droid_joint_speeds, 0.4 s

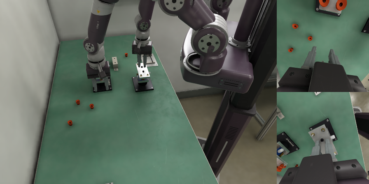R joints -31 32 33 102 0 13 107, 349 -13 945, 0 0 -100, -97 -24 0, 17. L joints 4 46 15 97 0 21 -64, 465 220 947, 0 0 -100, -86 -51 0, 40. Torso joints 831. Base. Camera 74 808 1554, 25 -69 -68, -94 -34 -1

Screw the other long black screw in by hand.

[-0.20, 0.01, -0.01, -0.02, 0.02, 0.02, -0.52, 0.82, 0.00, 0.00, 0.00, 0.00, 0.00, 0.00, 0.00, 0.58, 0.000, 0.000, 0.000, 0.000]
